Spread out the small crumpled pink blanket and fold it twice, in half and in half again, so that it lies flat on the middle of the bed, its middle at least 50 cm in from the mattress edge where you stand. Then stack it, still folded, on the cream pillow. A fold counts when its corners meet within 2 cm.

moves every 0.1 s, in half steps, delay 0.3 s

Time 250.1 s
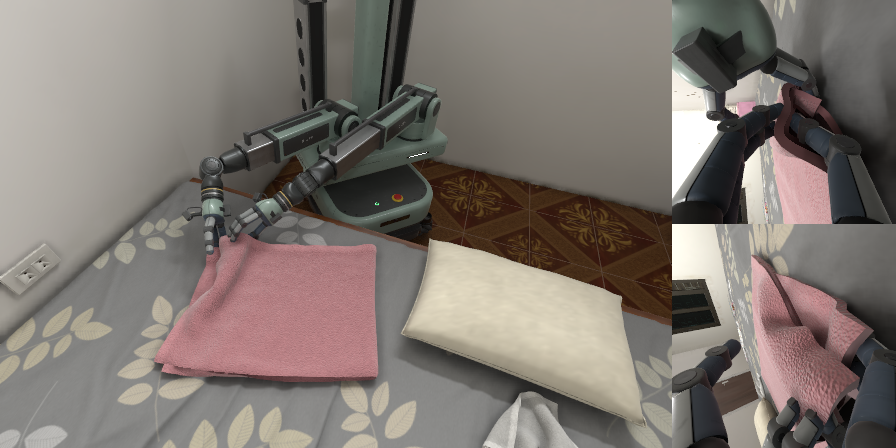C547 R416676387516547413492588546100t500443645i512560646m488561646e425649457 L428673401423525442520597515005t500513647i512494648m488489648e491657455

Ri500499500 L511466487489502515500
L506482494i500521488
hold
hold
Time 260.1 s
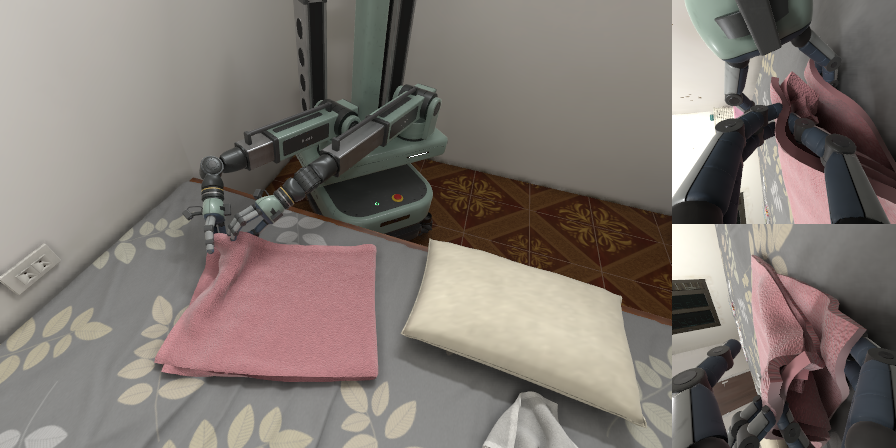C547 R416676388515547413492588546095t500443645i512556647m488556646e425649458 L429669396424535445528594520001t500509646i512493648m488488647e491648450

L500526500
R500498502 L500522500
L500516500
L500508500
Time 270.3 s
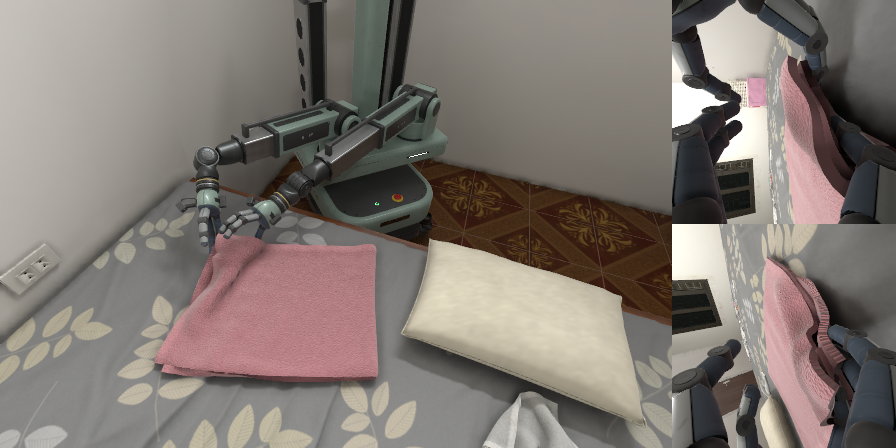C547 R415667386516547413492588546095t500443645i512555647m488556646e424641457 L429670391434522428515598516093t500555645i512446647m488446647e486656454

L502506500t500503500i500505500m500504500
R502502500 L502506502i500505500m500504500
R502502500 L502506502i500505500m500504500
R504504500 L502506502i500505500m500504500
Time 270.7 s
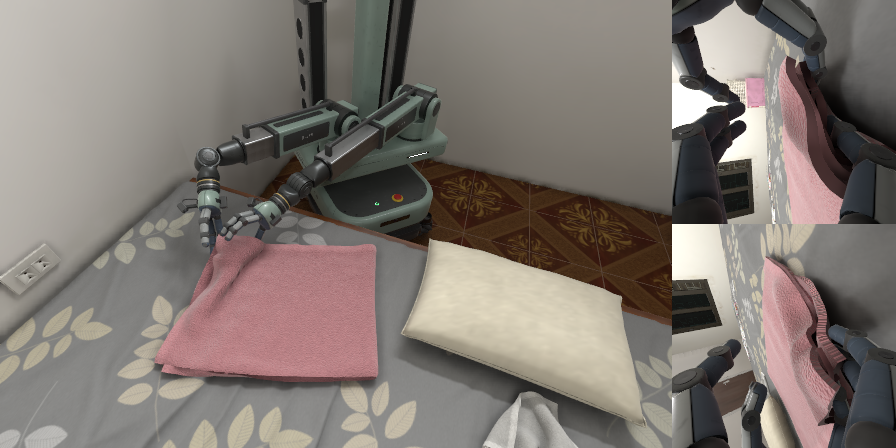C547 R416668387515547413492588546095t500443645i512555647m488556646e424642457 L429671392434523428515597517083t500551646i512452647m488451647e486657454

Li500505500m500504500
R504502502 L502506500502500498500i500505500m500505500
R502502502 L502506502i500505500m500505500
R502502502 L502506502i500505500m500505500
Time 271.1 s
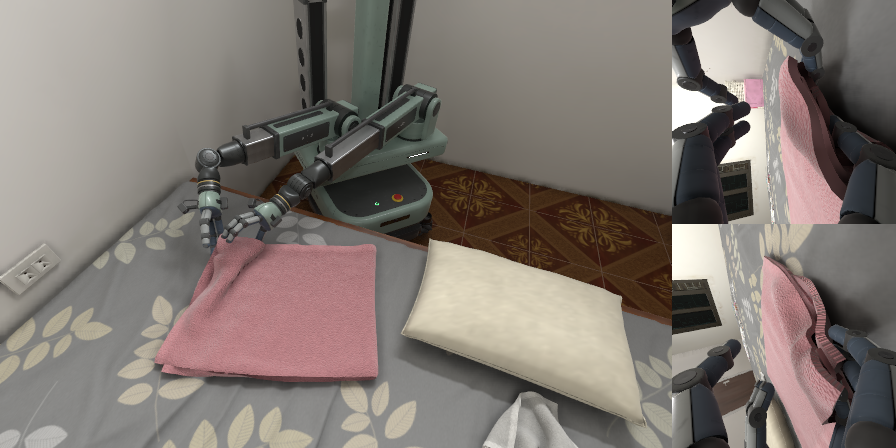C547 R416669387515547413492588546095t500443645i512555647m488556646e425643457 L429673392434523429516597517081t500554645i512457647m488455647e486657454

L502506502500502500500i500505500m500505500
L502506502i500505500m500505500
L504506500i500505500m500505500
L504506500502500498500i500505500m500505500
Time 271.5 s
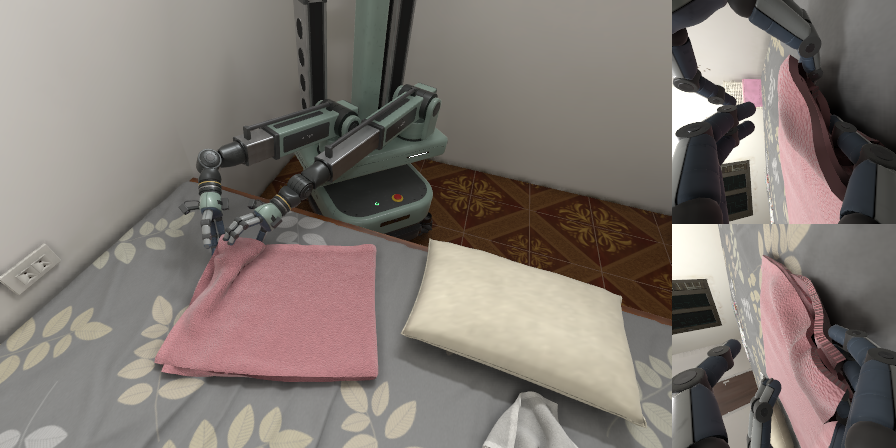C547 R416670387516547413492588546095t500443645i512555647m488556646e425644457 L430674392434525429517597518075t500554645i512463647m488461647e486658454

L502506500i500505500m500505500
R502500500 L502504502i500505500m500505500
L502504502i500505500m500506500
L502506502500502500500i500505500m500506500
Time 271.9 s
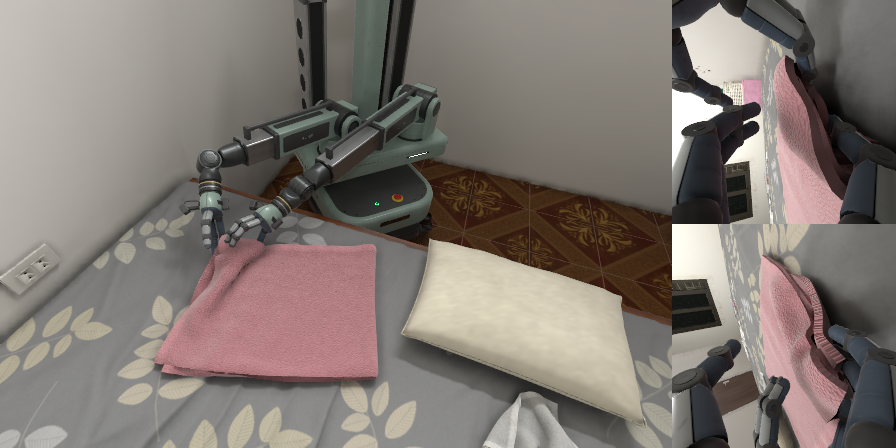C547 R416670387516547413492588546095t500443645i512555647m488556646e425644457 L430675392434525429517597518070t500553645i512468647m488465647e487659454

L502506502502502500500i500505500m500506500
L504506502i500505500m500506500
L504506502i500505500m500506500
L504506502500500498500i500505500m500506500
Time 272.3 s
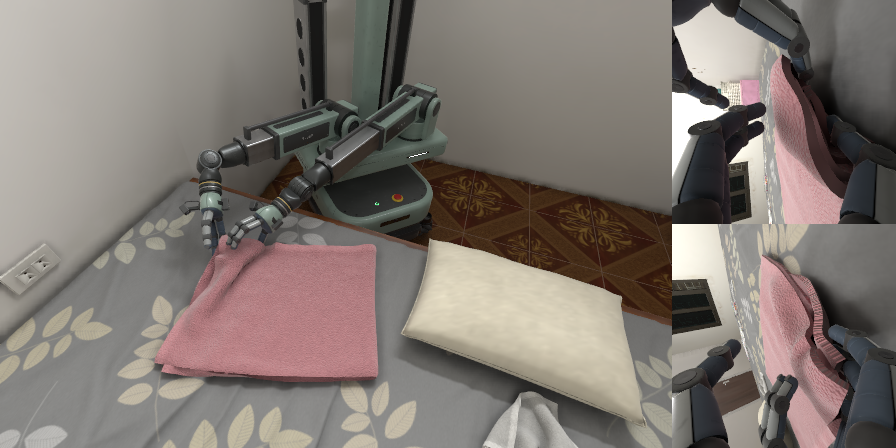C547 R416670387516547413492588546095t500443645i512555647m488556646e425644457 L430677392434526430518597519063t500553646i512474647m488472647e487660454

R500500500 L502508502i500505500m500506500
L502508502502502498500i500505500m500506500
L504508502i500505500m500506500
L504510502i500506500m500506500
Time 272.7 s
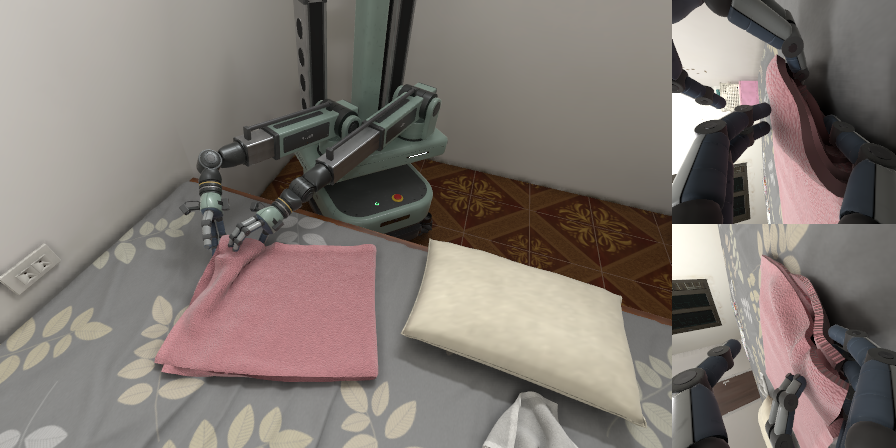C547 R416670387516547413492588546095t500443645i512555647m488556646e425644457 L430678393434526430518596519056t500551646i512479647m488478647e487660454

L504510502i500506500m500506500
L504512502i500506500m500506500
L504514502502500498500i500506500m500506500
L504514502i500506499m500506499
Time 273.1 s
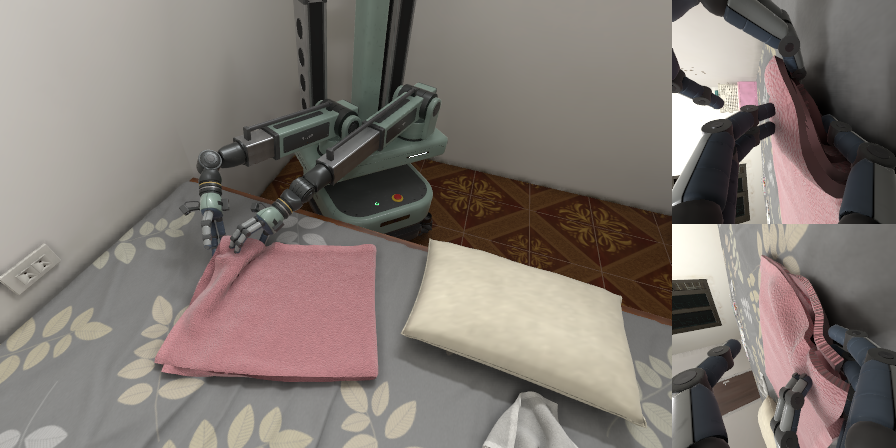C547 R416670387516547413492588546095t500443645i512555647m488556646e425644457 L430678393433527431519596520045t500548646i512485647m488486647e487661454

R502500498 L504514502502502498500i500506499m500506499
Li500506499m500506499
Li500505500m500505500
R500502500 L504504502i500505500m500505500
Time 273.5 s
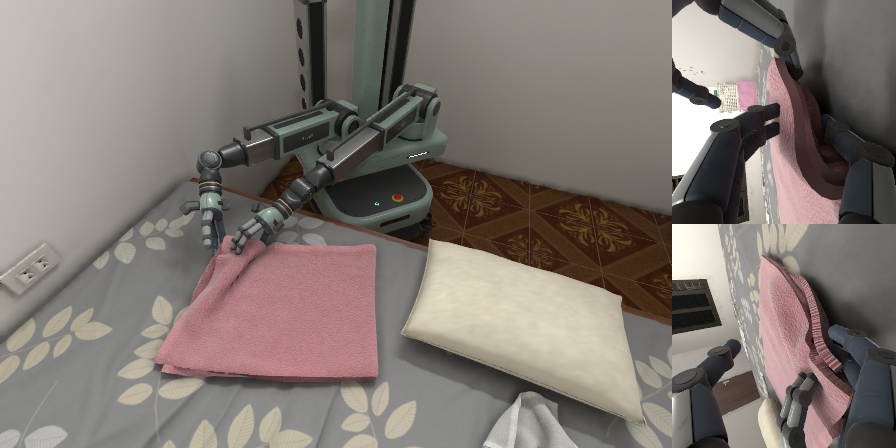C547 R416670387516547413492588546095t500443645i512555647m488556646e425644457 L430679393434528431519596520036t500545646i512492647m488492647e487661454

R498506502 L504494502i500505500m500505500
R498508502 L504480502t500489498i500507496m500508496
R498508502 L506466502500502500500t500476496i500514492m500514492
R498508502 L506454502498504500500t500466492i500518488m500519488
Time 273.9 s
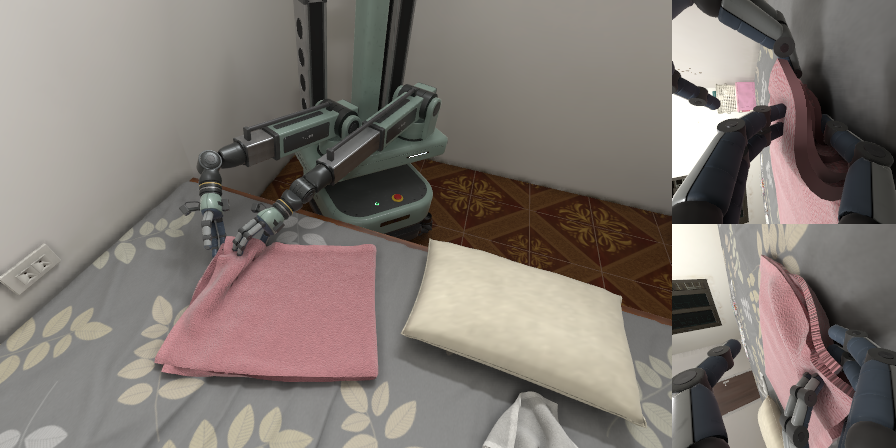C547 R416671387516547413492588546095t500443645i512555647m488556646e425644457 L430679393433529431520596521031t500544646i512496647m488496647e487660454

R498508504 L506448502t500471492i500518491m500519490
R498508504 L506448500500506500500t500475492m500517491
R498508502 L506448500t500475492
R498508502 L506454500500504500500
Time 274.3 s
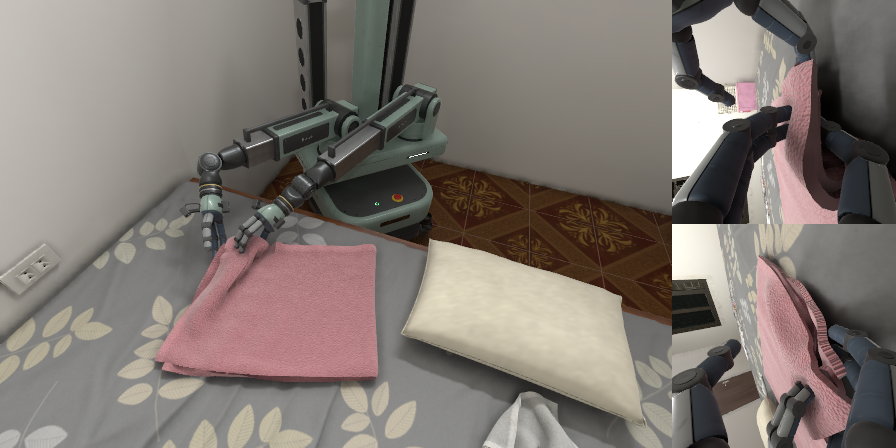C547 R416673387516547413492588546095t500443645i512555647m488556646e424646457 L431675393433529432520596521012t500533645i512504643m488504644e488657454

R498508502 L504460500t500474491
R498510502 L504466500500504500500
R498510502 L504470500
L504478500
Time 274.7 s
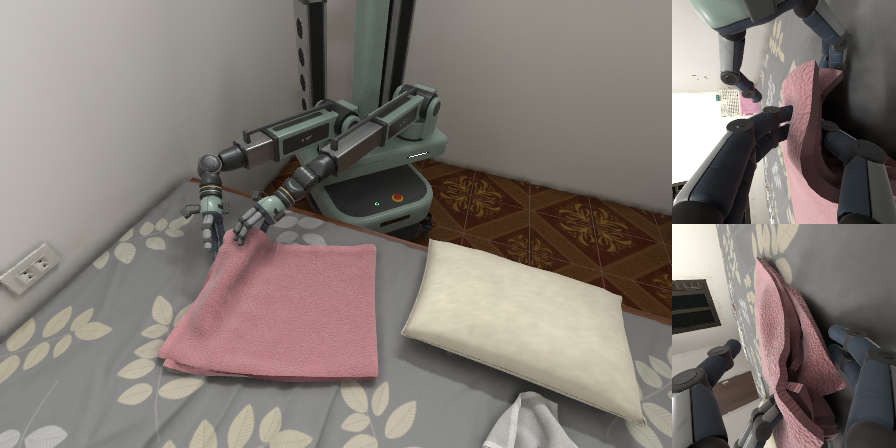C547 R415675388516547413492588546095t500443645i512555647m488556646e424648458 L432666393431529434521596520010t500532645i512506643m488506644e490648453

hold
hold
hold
R506494504
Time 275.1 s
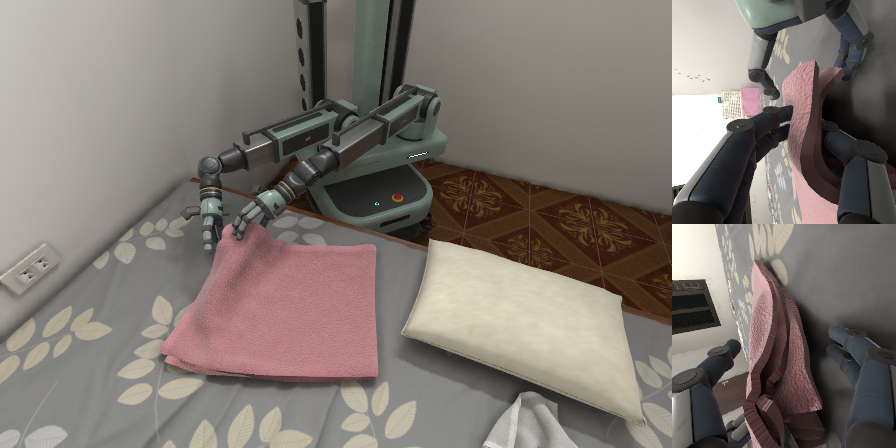C547 R415676388516547413492588546095t500443645i512555647m488556646e424649458 L432662393430529435521596520010t500532645i512506643m488506644e491645452

R512490505
R518486509
R520484509
R522482507
R526482505
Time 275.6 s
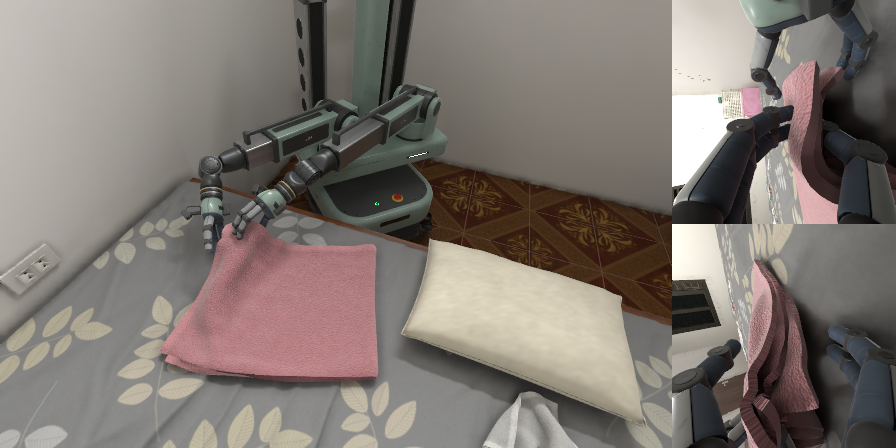C547 R415676388515547413492588546095t500443645i512555647m488556646e424648459 L432662393430529435521596520010t500532645i512506643m488506644e491645452

R530480503
R530478503
R526476501
R522474501t500501500i500499500m500499500
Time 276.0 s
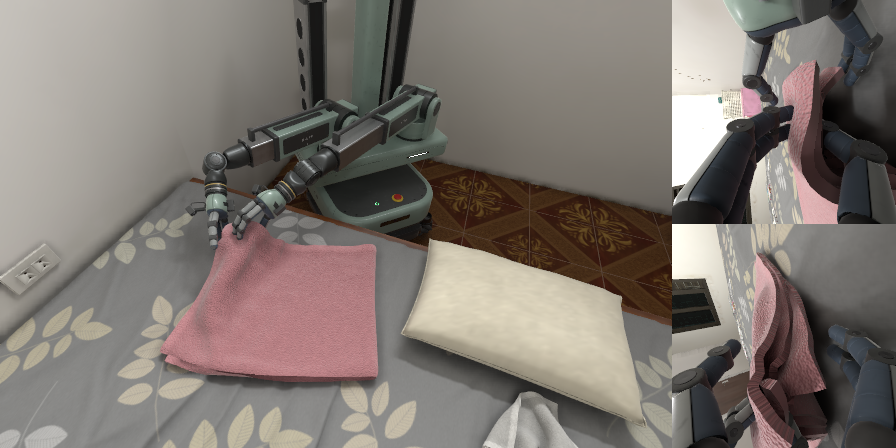C547 R420673390515547413492588546095t500443645i512555647m488556646e429646460 L432662393430529435521596520010t500532645i512506643m488506644e491645452

R514472501498500500500t500505500i500497500m500496500
R508472502i500495500m500495500
R502474504496500500500t500503500i500498500m500497500
R500476504496500498500t500502500i500496500m500495500
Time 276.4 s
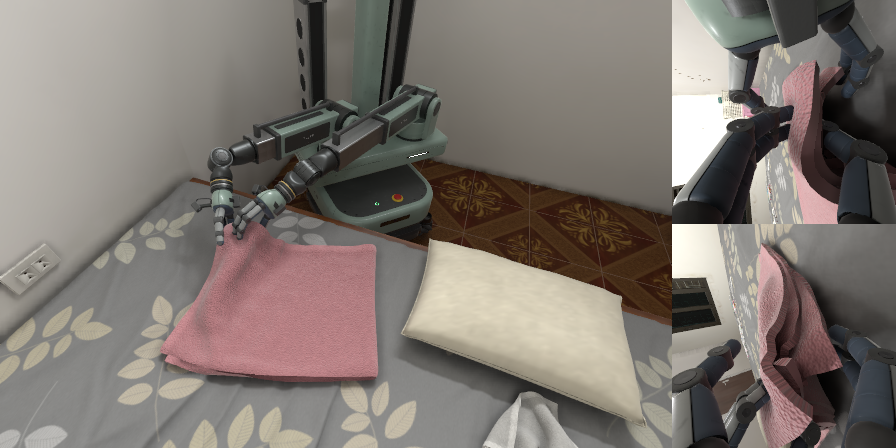C547 R424669390515547413492588546094t500444645i512555647m488556646e432643461 L432662393430529435521596520010t500532645i512506643m488506644e491645452

R500474504496500498500i500496500
R500474504496500498500t500502500i500495500m500494500
R498478504496500500500t500503500i500495500
R498482504t500503500i500495500m500495500
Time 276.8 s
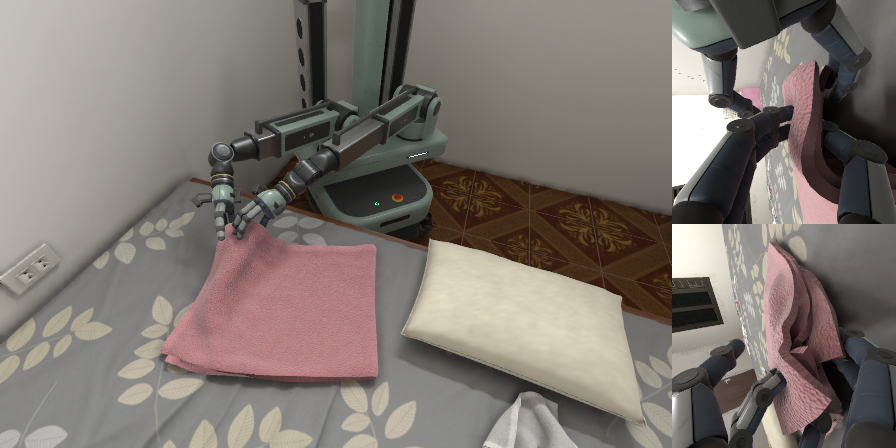C547 R424665390516545412493589544086t500448645i512551647m488551646e432641462 L432662393430529435521596520010t500532644i512506643m488506644e491645452

R498482502496500500500t500503500i500495500m500496500
R498484502t500503500
R498488502t500503500
R500492502t500504500
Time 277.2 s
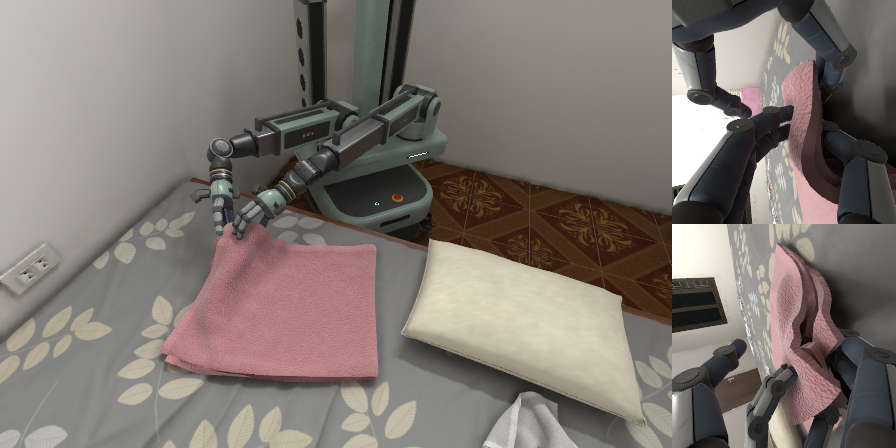C547 R424662391516543411493590543079t500450645i512546646m488546646e432639463 L432662393430529435521596520010t500532645i512506643m488506644e491645452

Rt500501500i500498500m500498500
Rt500504500i500495500m500494500
Rt500502500i500498500m500498500
Rt500506500i500496500m500495500
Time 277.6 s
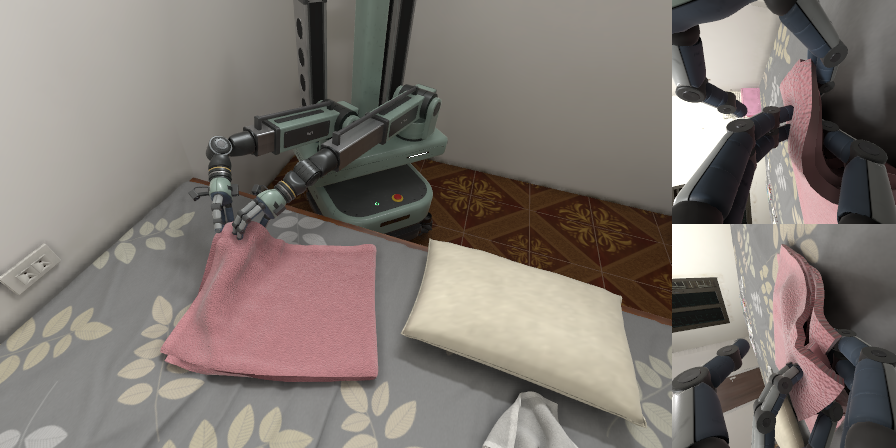C547 R423660391516542411493591542073t500454645i512543646m488544646e432638463 L432662393430529435521596520010t500532644i512506643m488506644e491645452

Rt500501500i500502500m500499500
Rt500499500
Rt500503500i500496500m500496500 Li500515491
R502500502t500505500m500495500
R504502502t500505500
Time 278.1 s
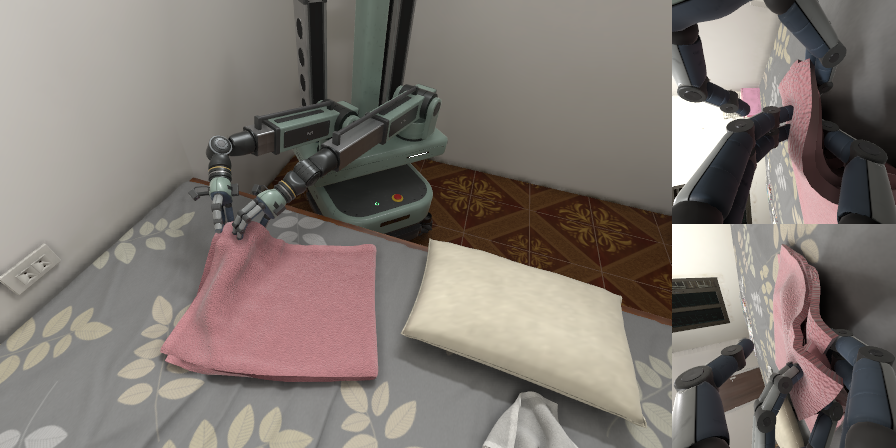C547 R424660391516542411493591542068t500457645i512542647m488543647e432638463 L432662393430529435521596520010t500532644i512506644m488506644e491645452

R506502504498500500500t500505500i500495500m500495500
R506502504t500505500i500495500m500495500
R506504506t500505500i500495500m500495500
R506504506t500505500i500495500m500500499
R506504506498500498500t500505500i500495500m500501500
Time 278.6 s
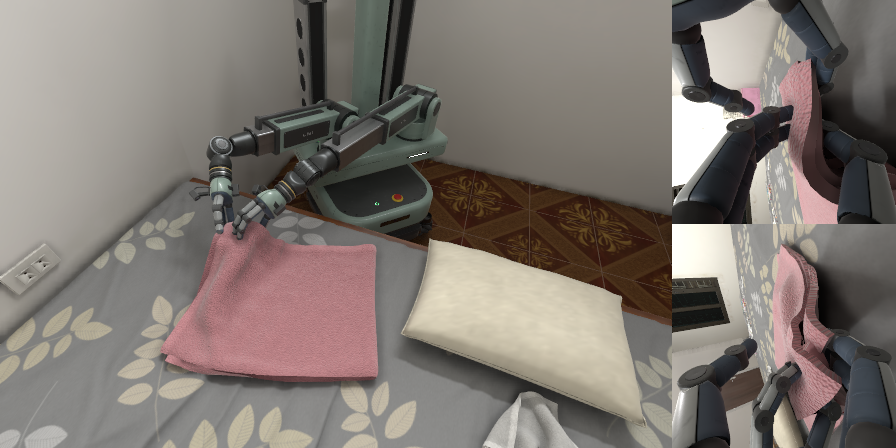C547 R424661392516542410493591541058t500463646i512536647m488540647e432639464 L433662393430529435521596520009t500532644i512506643m488506644e491645452

R506504504t500505500i500495500
R506504504t500505500i500495500
R504504504t500505500i500495500
R502504504498500500500t500505500i500495500
